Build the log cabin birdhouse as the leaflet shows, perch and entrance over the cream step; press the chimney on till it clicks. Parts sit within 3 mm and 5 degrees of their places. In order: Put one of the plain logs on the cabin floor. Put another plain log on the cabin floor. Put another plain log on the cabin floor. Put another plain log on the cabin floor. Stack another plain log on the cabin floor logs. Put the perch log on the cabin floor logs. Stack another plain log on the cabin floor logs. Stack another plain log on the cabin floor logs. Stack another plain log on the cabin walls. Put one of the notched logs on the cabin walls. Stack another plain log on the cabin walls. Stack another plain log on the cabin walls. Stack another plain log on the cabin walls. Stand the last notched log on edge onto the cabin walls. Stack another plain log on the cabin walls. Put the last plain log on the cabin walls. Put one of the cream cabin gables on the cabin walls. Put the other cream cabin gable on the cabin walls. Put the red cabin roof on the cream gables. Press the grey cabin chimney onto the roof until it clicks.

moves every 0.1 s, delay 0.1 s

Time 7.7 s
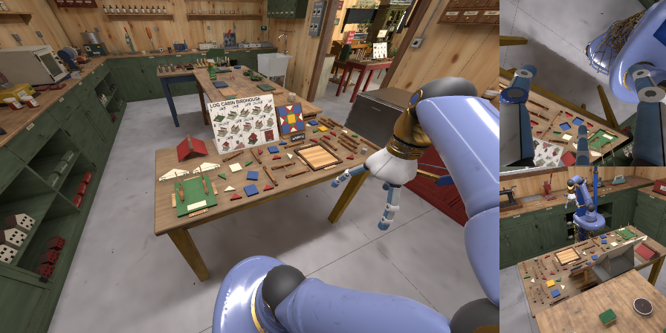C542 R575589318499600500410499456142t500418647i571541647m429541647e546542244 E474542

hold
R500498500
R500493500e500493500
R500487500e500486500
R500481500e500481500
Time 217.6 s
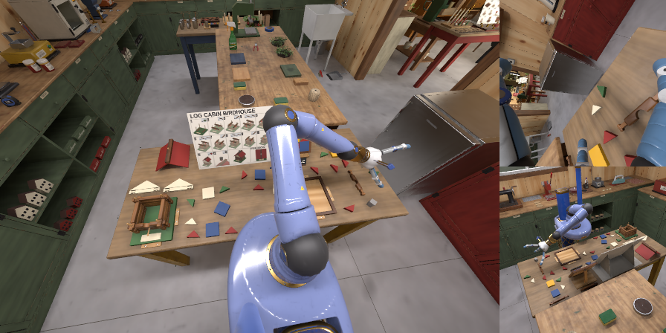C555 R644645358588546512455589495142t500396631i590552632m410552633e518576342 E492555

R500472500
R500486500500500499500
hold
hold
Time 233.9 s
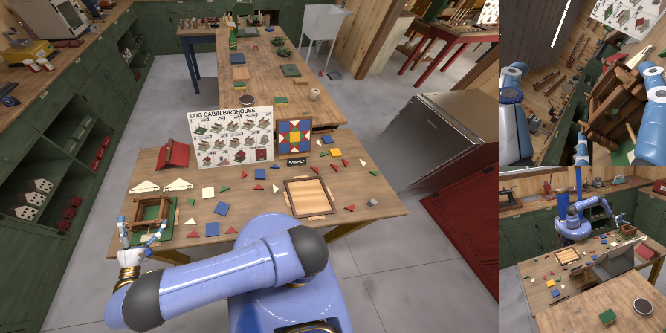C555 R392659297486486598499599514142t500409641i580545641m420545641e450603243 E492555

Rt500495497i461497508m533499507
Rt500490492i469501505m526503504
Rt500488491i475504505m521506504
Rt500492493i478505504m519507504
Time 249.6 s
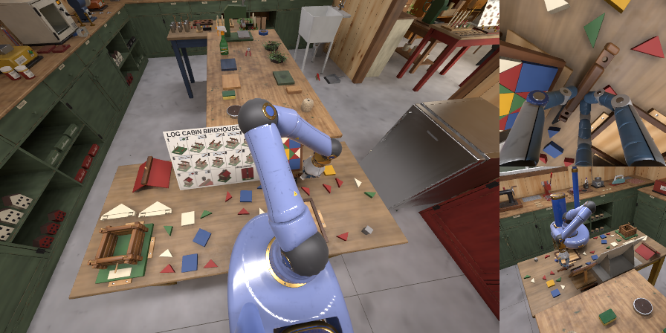C555 R566672357497598519515519403009t500482645i505508642m495508642e502566331 E492555

B489528500
B487533499
B486537499
B484540500
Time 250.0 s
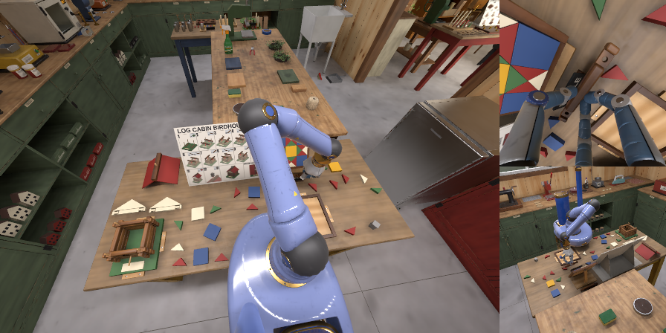C555 R566672357497598519515519403009t500482645i505508642m495508642e502566331 E492555

B483542500
B483543500
B483544500
B483545499
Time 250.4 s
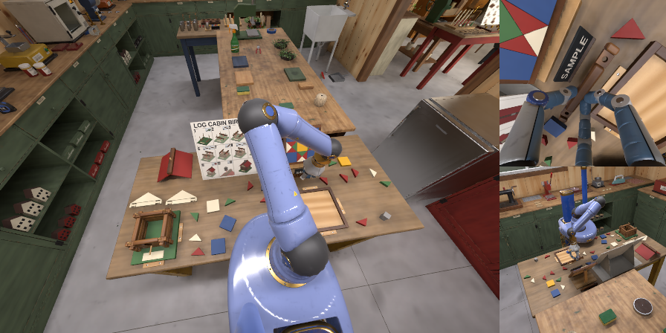C555 R566672357497598519515519403009t500482645i505508642m495508642e502566331 E492555

B482545499
B483543500
B484542500
B485539500
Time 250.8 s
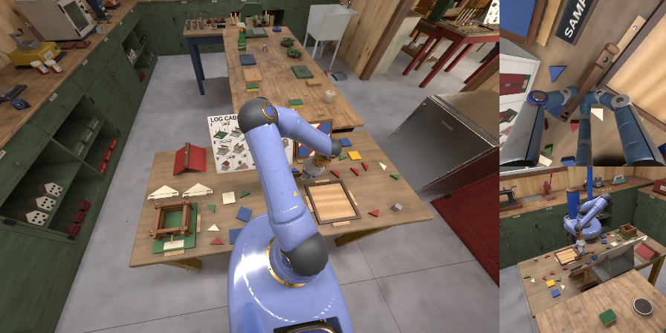C555 R566672357497598519515519403009t500482645i505508642m495508642e502566331 E492555

B486536500
B487532500
B489528499
B491524499
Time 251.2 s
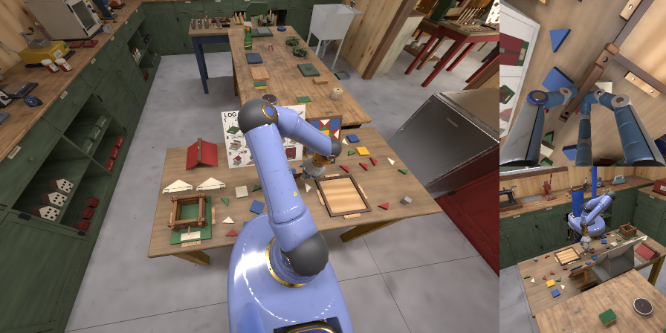C555 R566672357497598519515519403009t500482645i505508642m495508642e502566331 E492555

B493519500
B495512500
B497507500
hold
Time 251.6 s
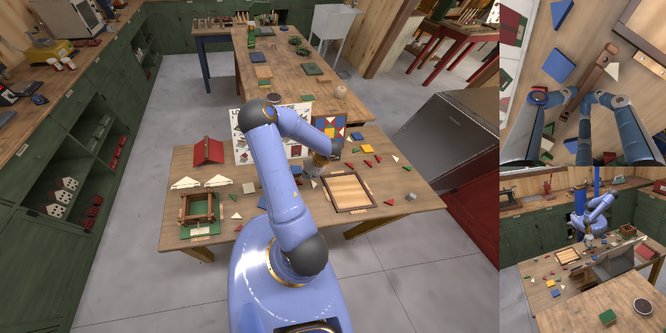C555 R566672357497598519515519403009t500482645i505508642m495508642e502566331 E492555

hold
hold
hold
hold
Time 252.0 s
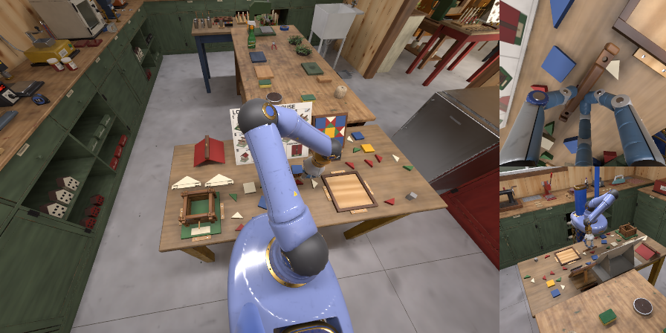C555 R566672357497598519515519403009t500482645i505508642m495508642e502566331 E492555

R485497495499492500500
R469494490498484499500
R455491486498477499500e473485472
R448490485498473499500e470483465
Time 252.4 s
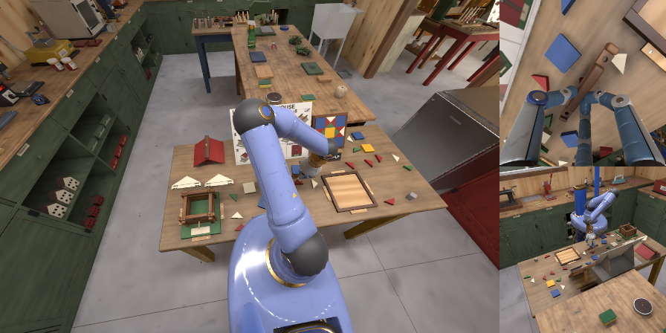C555 R560671355496598517526517405009t500482645i505508642m495508642e498563327 E492555

R444490483497471499500e470482459
R443490483497471499500e472484455
R443490483497470498500e474486452
R442490482497470498500e477487449
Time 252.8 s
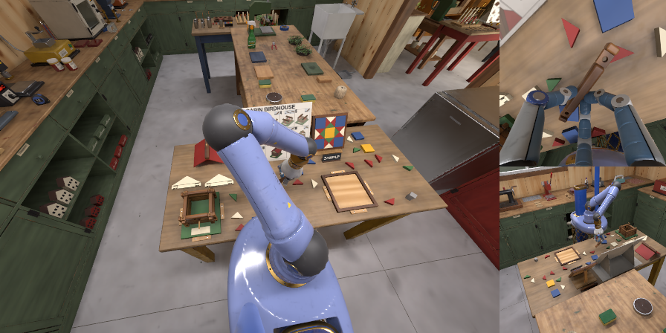C555 R536667348492599511563514424009t500482645i505508642m495508642e485556309 E492555

R441490482497470498500e481489449
R442490482498470498500e485492449
R443490483498471498500
R442490483499471497500
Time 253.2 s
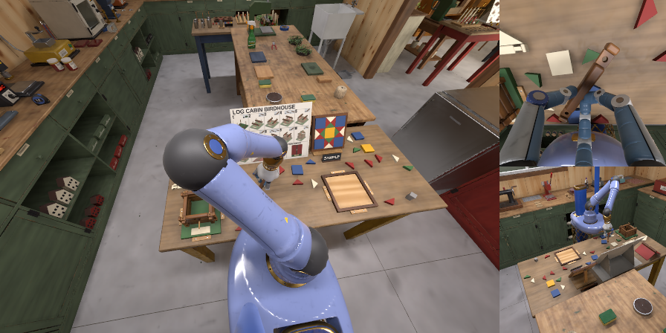C555 R511663340493600504591508459009t500482645i505508642m495508642e476551286 E492555

R441489482499471497500
R441489482499473498500e497500460
R443490482499479499500e496504465
R443491482500485499500e496506469
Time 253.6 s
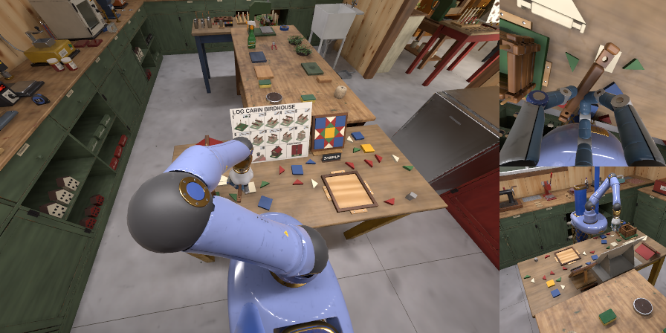C555 R486658332497600501600503500009t500482645i505508642m495508642e473550266 E492555

R442491482500492500500e495508472
R443493482m524481478e493511477
R443498482e491514481
R442502482e488517485
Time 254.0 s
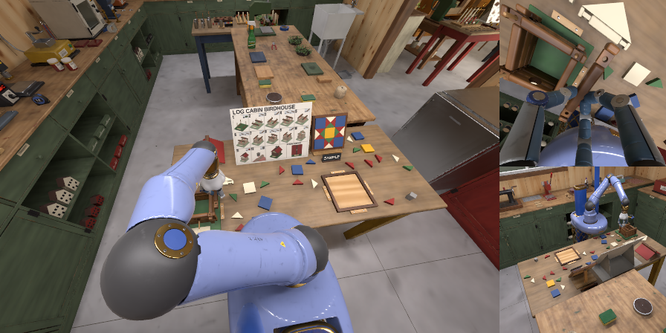C555 R461655324498600500599501514009t500482645i505508642m495508642e471554253 E492555

R446505484e487518490
R452508485e488518494
R466507490e491513497
R480503495i477481479m523482478e495507499
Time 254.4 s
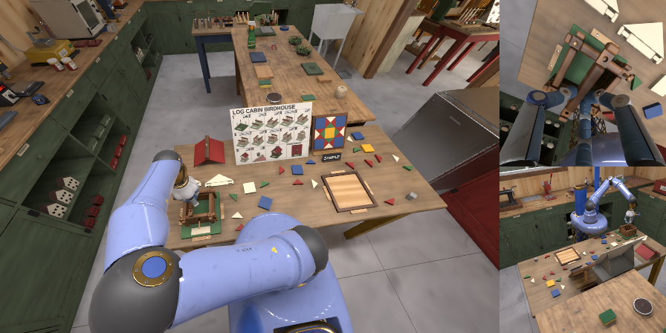C555 R438656317499600500599501514009t500482645i505508642m495508642e466562247 E492555

R491501498
R497501500
R499500500t500527484i478482479
Rm523482479
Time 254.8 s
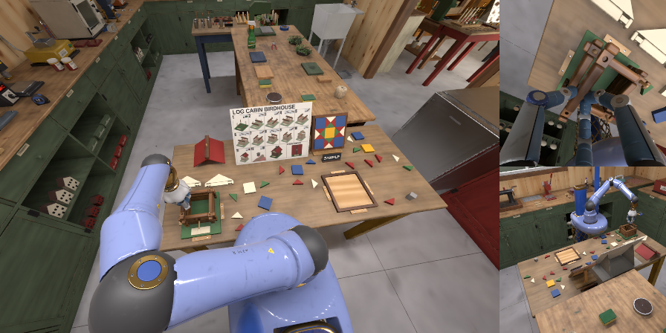C555 R432657316498600500599502514009t500482645i504508642m495508642e464564246 E492555

hold
hold
Ri478482480
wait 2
R497502500499500500500i479482480m522482479
R493505500499499500500
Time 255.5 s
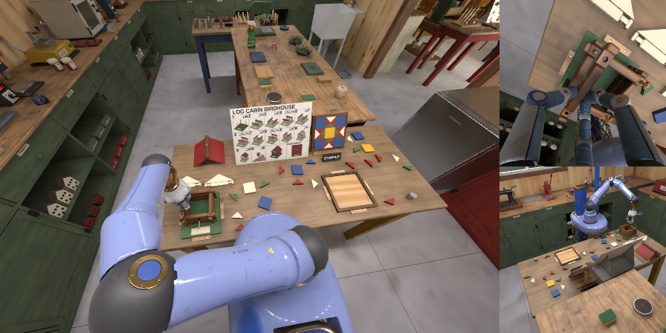C555 R432657315497600500599503514009t500482645i504508642m495508642e464564246 E492555

R494507500499499500500
R496506500
R498506500
R499507500
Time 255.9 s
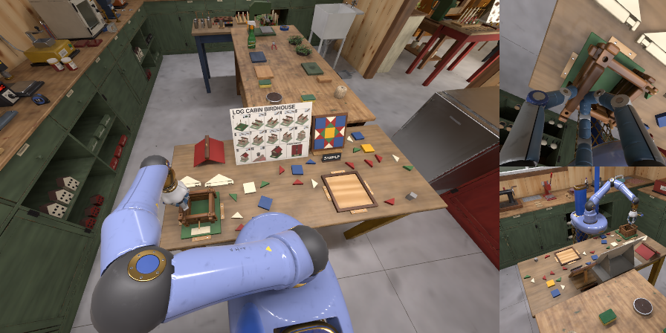C555 R430660315498600499599503515009t500482645i505508642m495508642e462566248 E492555

R500507500
R500507500
hold
hold
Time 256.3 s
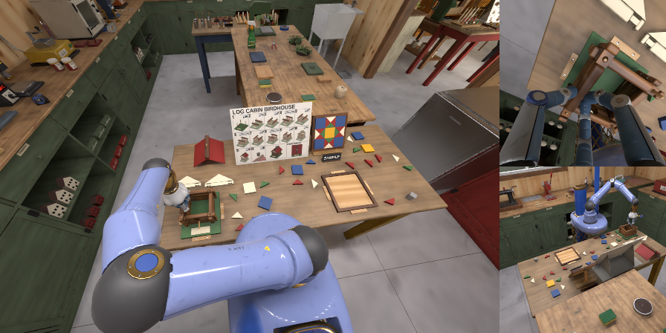C555 R429663315498600499599503515009t500482645i504508642m495508642e462567248 E492555

hold
R500505500
R500509500
R500507500
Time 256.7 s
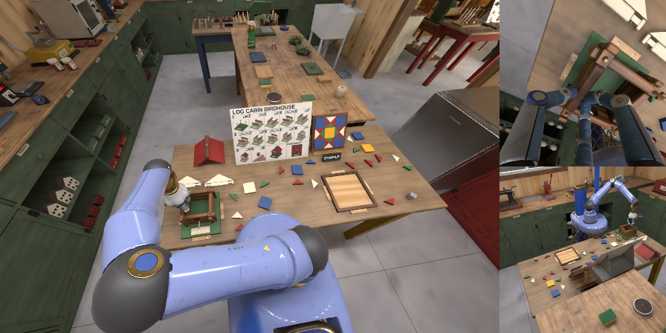C555 R429665315498600499599503515009t500482645i505508642m495508642e461567249 E492555

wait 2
Rt500514493i488490491m512490491
Rt500499500i499500500m501500500
Ri501500500m499500500
Rt500499500i501501500m499501500
R500500500t500499499i501500499m499500499
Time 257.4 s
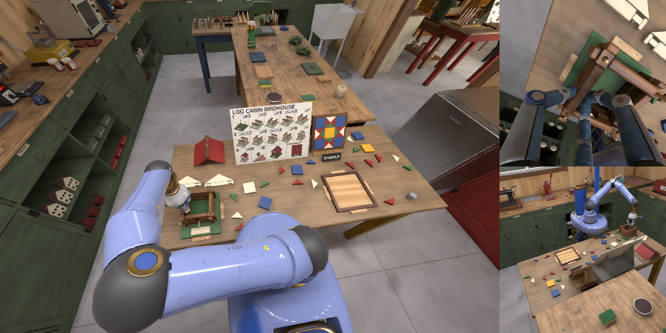C555 R429665315497600499599503515013t500480646i506509643m493509643e461568249 E492555

Rt500498500i502500500m498501500
Rt500491500i511504502m488505502
Rt500491501i515505503m483505503
Rt500495501i514504503m487503503
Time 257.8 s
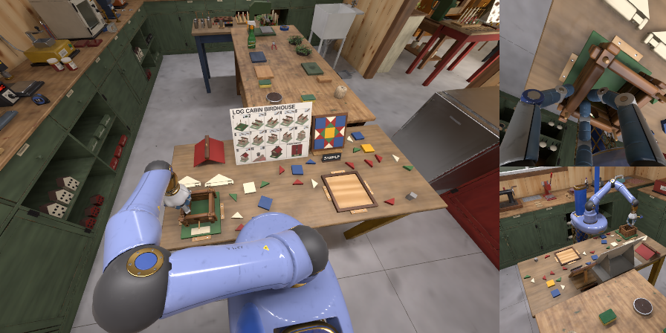C555 R430666315497600499599503515026t500474646i513512644m486512644e461568249 E492555

Rt500500501
Ri504500501
R501499501
Rm499500500
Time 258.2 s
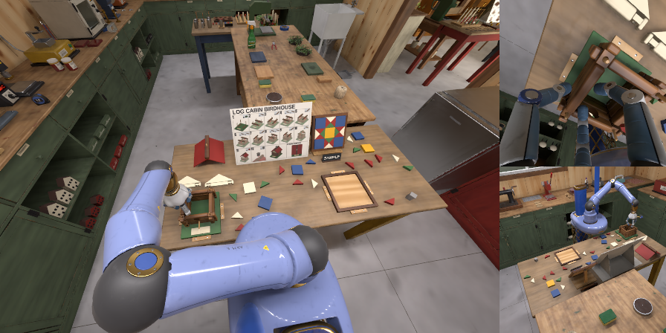C555 R430666315497600499599503515039t500472647i523514646m477514646e461568249 E492555

R501499500
hold
R501499500
R502493500
R501480500e505493497
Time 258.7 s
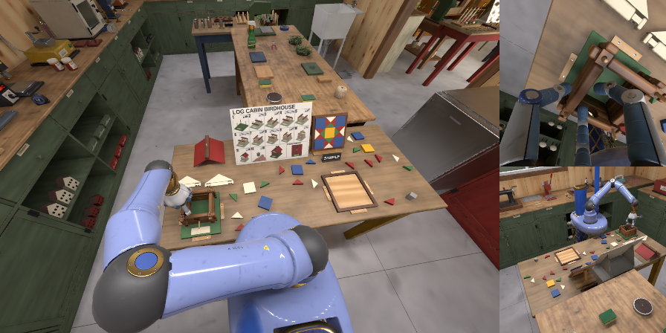C555 R430665315497600499599503515040t500472647i524514646m476514646e461568249 E492555

R501471500e508490496
R501469500e509489497
R500476500
hold
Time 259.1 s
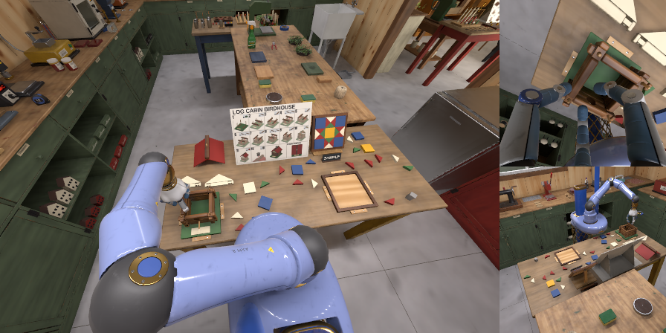C555 R430656315497600499599503515040t500472647i524514646m476514646e464563247 E492555

R500498500
hold
hold
B501498500
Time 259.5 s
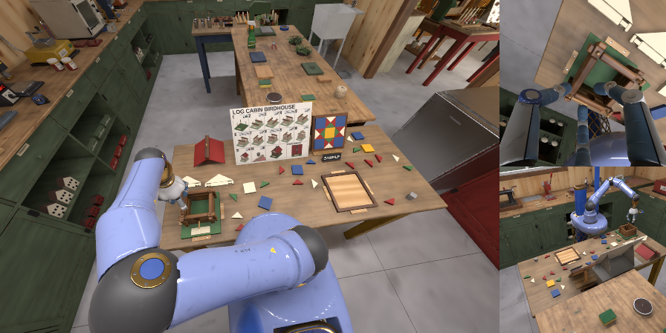C555 R430652315497600499599503515040t500472647i524514646m476514646e465562247 E492555

B502493500
B505485500
B508476499
B511468499
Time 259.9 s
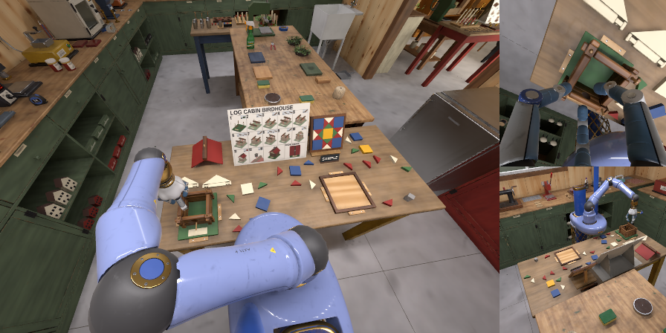C555 R430652316498600499599503515040t500472647i524514646m476514646e464562247 E492555

B513461499
B516455499
B518449499
B519444499
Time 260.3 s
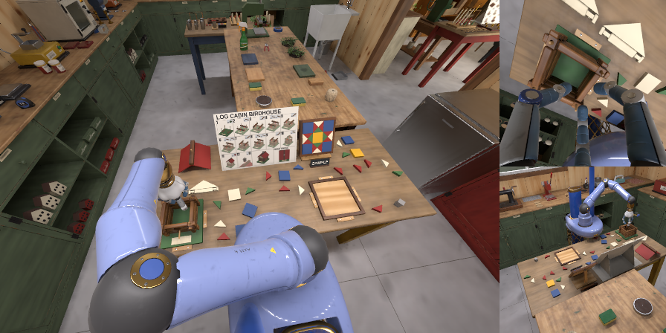C555 R430652315497600499599503515040t500472647i524514646m476514646e463562246 E492555

B520439499
B521436499
B522435498
B523434498
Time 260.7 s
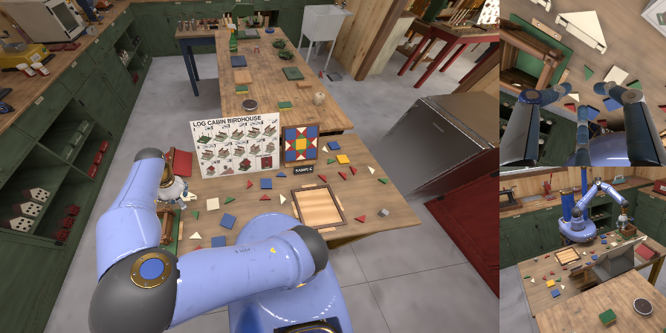C555 R430652315497600499599503515040t500472647i524514646m476514646e462562245 E492555

B523434499
B522435499
B521438499
B520442499
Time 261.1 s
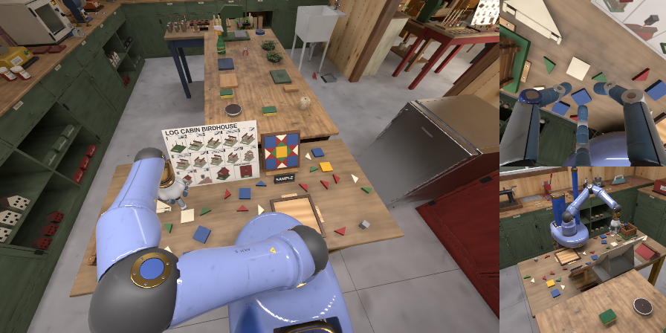C555 R430652315497600499599503515040t500472647i524514646m476514646e462562245 E492555

R499500500 B518446498
B516451499
B515457499
B513463499
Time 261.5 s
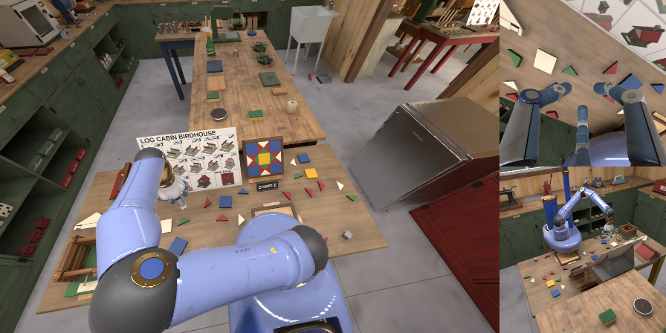C555 R430652315497600499599503515040t500472647i524514646m476514646e465562247 E492555

B510472499
B507480500
B504488500
hold
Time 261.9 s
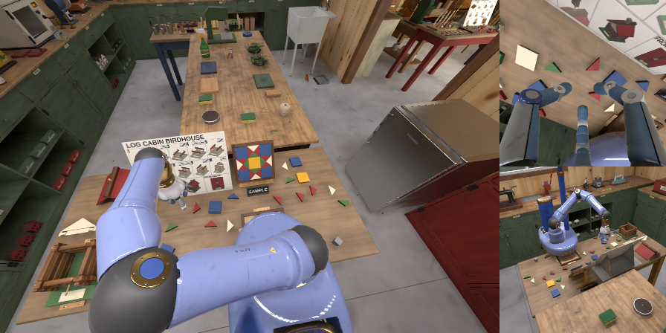C555 R430652315497600499599503515040t500472647i524514646m476514646e465562247 E492555

hold
hold
hold
hold
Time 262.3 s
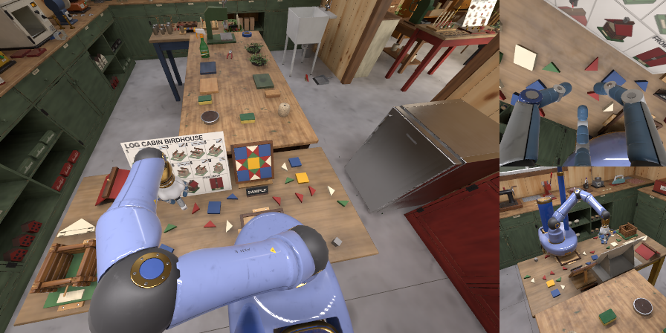C555 R430652315497600499599503515040t500472647i524514646m476514646e465562247 E492555

hold
R515495506499501500500t500496500i504502500m497502500
R531489512499503499500t500491500i509505500m492505500
R544485518498505498500t500486500i513507500m488507500
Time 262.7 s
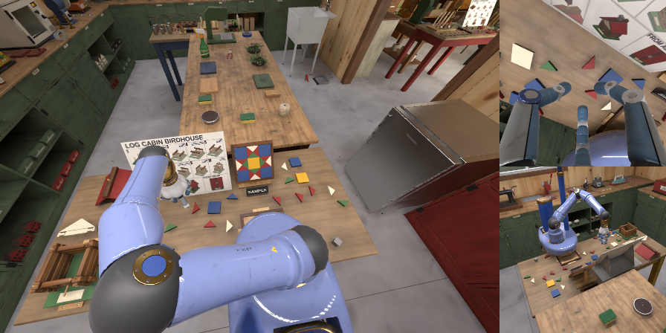C555 R435650317498600498599503514044t500470647i526515646m474515646e466561248 E492555

R551484520498505498500t500484500i515508500m485509500e511484513
R555482523497505498500t500483500i515509500m484509500e511485515
R555481524497506498500t500483500i516509500m484509500
R555482526497506497500t500483500i516509500m484509500
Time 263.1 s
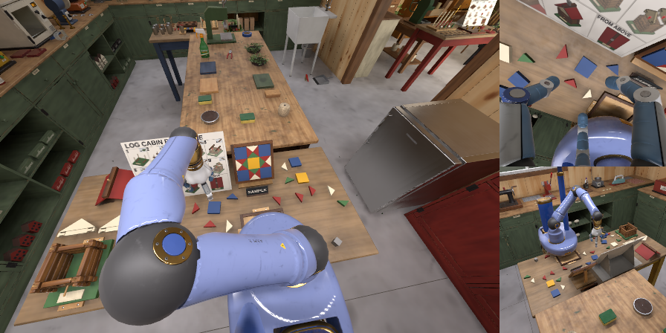C555 R456643326499600494600501506085t500449647i543525647m457525647e471554253 E492555

R554482529497506497500t500483500i516509500m484509500
R552482532498506497500t500485500i515509500m484509500
R551483534498506497500t500482499i515509499m485509499
R550487536497506498500t500485497i515509496m485509496e503500542
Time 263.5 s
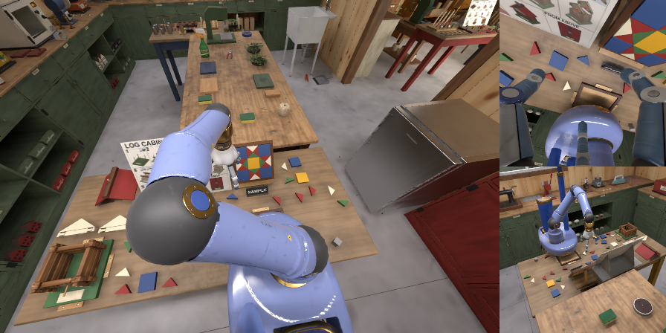C555 R479635338501600491600499497131t500428647i563536647m436537647e476548265 E492555

R549491538497506498500t500483494i515509493m486508493
R549493539497505498500t500485491i515509490m485509490
R549493539498505498500t500481487i516509488m484509488
R550496538498506498500t500482485i516509488m484509488
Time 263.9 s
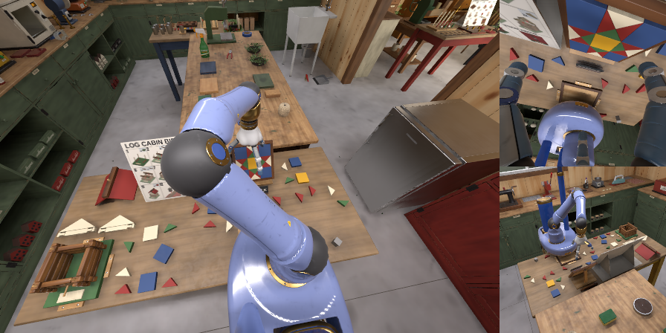C555 R498632352502599486599497490142t500408641i580546641m421546641e479549285 E492555

R550499538498506498500t500488490
R549500538498506498500e516518552
R549502538498506499500e520522552
R548508538498506499500
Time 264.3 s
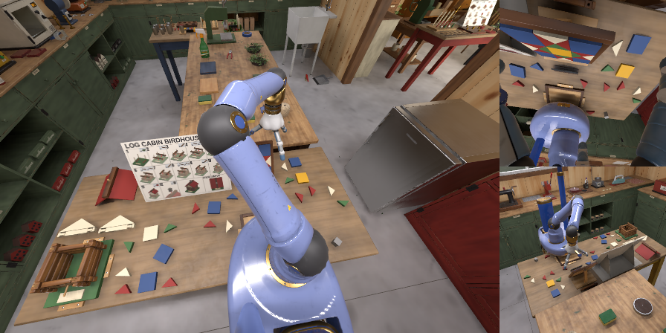C555 R522631371503598480598493480142t500391627i595555629m405555629e485555308 E492555

R547515537498505499500
R541526533498505499500
R534538527499504499500
R523550519500503500500
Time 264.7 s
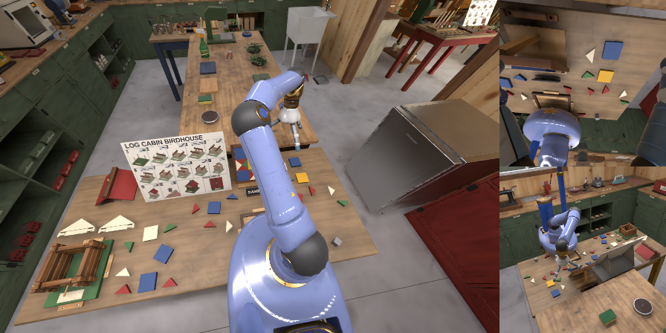C555 R541639386502597475596491472142t500391627i595555629m405555629e498566329 E492555

R513557511e506531520
R504556505e497528513
R500550502
R499535500
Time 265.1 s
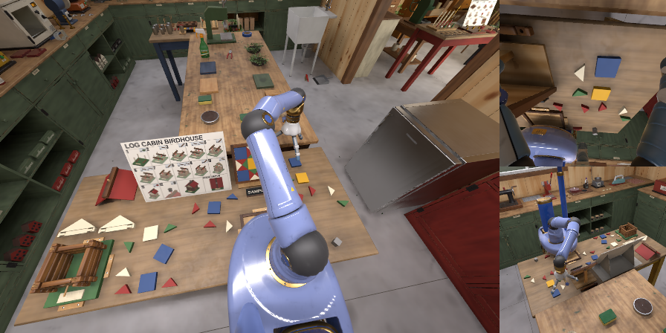C555 R546663390501597475595491471142t500391627i595555629m405555629e503580339 E492555

R499519499
R498508499
R499503500
hold
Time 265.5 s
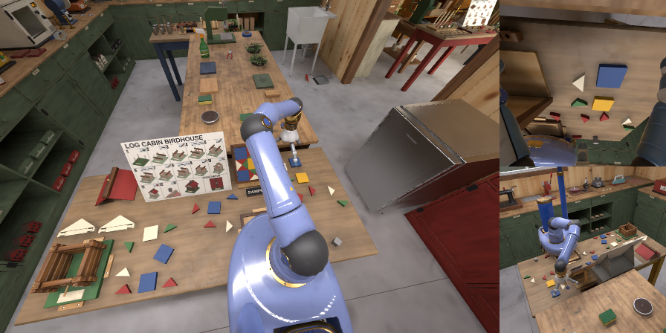C555 R546671390502597476595491471142t500391627i595555629m405555629e502584341 E492555

R500500500
hold
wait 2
R492508501
R484516502
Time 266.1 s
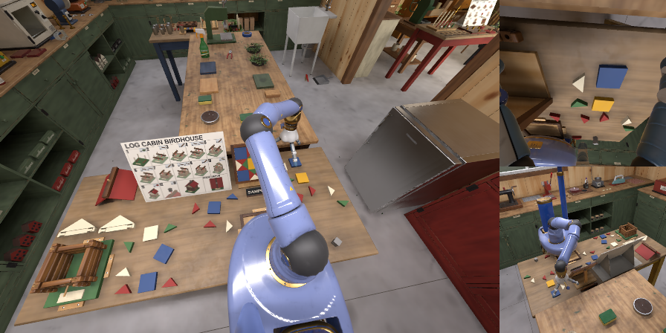C555 R546671390502597476595491471142t500391627i595555629m405555629e502585341 E492555

R481520502
R483520502
R487518501
R492515501
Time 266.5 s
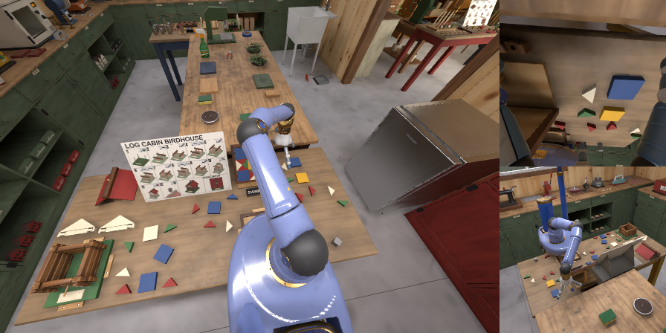C555 R539679391502597475595491471142t500391627i595555629m405555629e499589341 E492555

R496512500
R498508500
R499504500
R500502500
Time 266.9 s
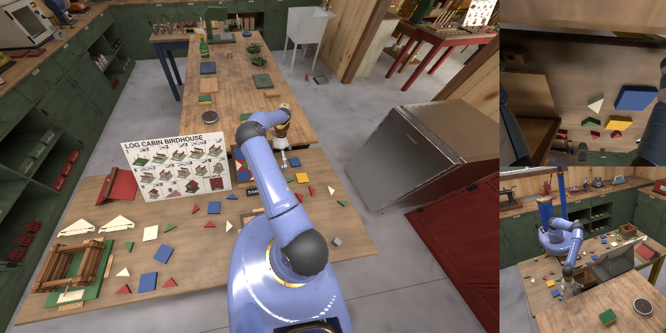C555 R537684391502597475595491471142t500391627i595555629m405555629e498591341 E492555

hold
R500500500
hold
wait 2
R502501500500500499500
